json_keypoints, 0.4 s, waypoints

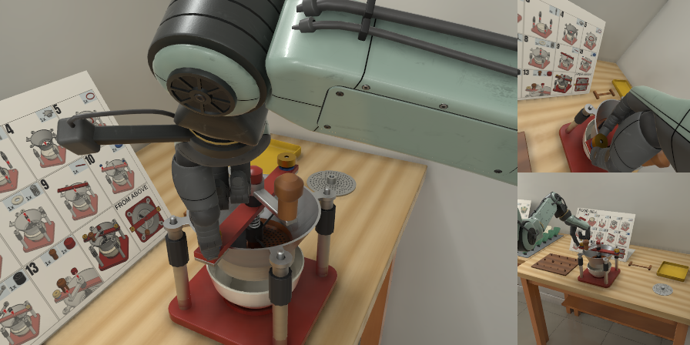R 667 170 186, -1 -1 -100, 71 -70 0, 9, tips 21 37 148, 21 76 150, 8 52 84, -13 48 74. Base. Camera 386 444 482, 53 -68 -50, -80 -61 -2
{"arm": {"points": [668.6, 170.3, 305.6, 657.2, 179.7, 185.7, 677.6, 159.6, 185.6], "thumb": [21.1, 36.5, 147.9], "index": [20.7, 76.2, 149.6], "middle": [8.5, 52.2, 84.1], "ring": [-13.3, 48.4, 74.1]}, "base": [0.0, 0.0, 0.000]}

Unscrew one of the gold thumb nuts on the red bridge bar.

{"arm": {"points": [668.2, 170.0, 305.7, 657.8, 172.3, 185.8, 677.4, 168.3, 185.7], "thumb": [20.5, 49.1, 145.0], "index": [22.8, 61.3, 145.6], "middle": [8.5, 52.0, 78.8], "ring": [-13.3, 49.4, 70.2]}}
